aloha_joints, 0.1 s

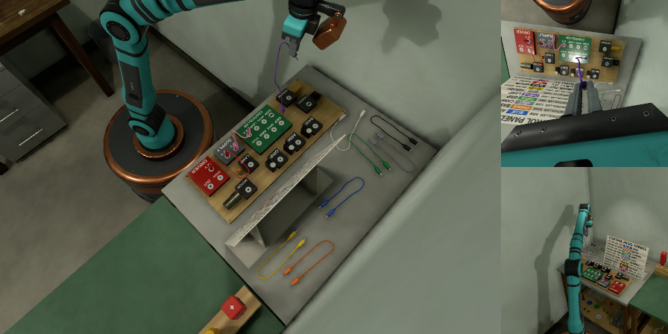R joints -41 12 62 1 112 10, 559 436 392, -8 -6 -99, -52 86 0, 11. Camera 1059 23 1019, -39 18 -90, 55 84 -7
[-0.716, 0.208, 1.077, 0.013, 1.954, 0.176, 0.10]

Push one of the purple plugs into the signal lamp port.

[-0.716, 0.209, 1.077, 0.013, 1.954, 0.176, 0.00]
